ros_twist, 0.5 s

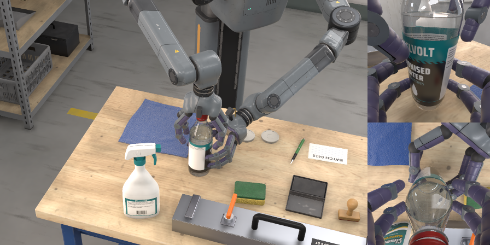R 549 -490 1039, 0 0 -100, 66 75 0, 81, tips 23 -50 176, 22 50 176, -22 50 176, -22 -50 176. L 548 -484 966, 24 -94 -25, -97 -25 0, 62, tips 22 41 175, 22 -41 175, -22 -40 175, -22 41 175. Camera 1713 -1195 2252, -67 37 -65, 47 88 2

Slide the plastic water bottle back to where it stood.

right_twist: {linear: {x: 0.001, y: -0.001, z: -0.010}, angular: {x: 0.00, y: 0.00, z: 0.00}}
right_gripper: {position: 0.082}
right_thumb: {thumb_x: 0.000, thumb_y: 0.000, thumb_z: 0.000}
right_index: {index_x: 0.000, index_y: 0.000, index_z: 0.000}
right_middle: {middle_x: 0.000, middle_y: 0.000, middle_z: 0.000}
right_ring: {ring_x: 0.000, ring_y: 0.000, ring_z: 0.000}
left_twist: {linear: {x: 0.001, y: -0.001, z: -0.002}, angular: {x: 0.00, y: 0.00, z: 0.00}}
left_gripper: {position: 0.048}
left_thumb: {thumb_x: 0.000, thumb_y: 0.000, thumb_z: 0.000}
left_index: {index_x: 0.000, index_y: 0.000, index_z: 0.000}
left_middle: {middle_x: 0.000, middle_y: 0.000, middle_z: 0.000}
left_ring: {ring_x: 0.000, ring_y: 0.000, ring_z: 0.000}
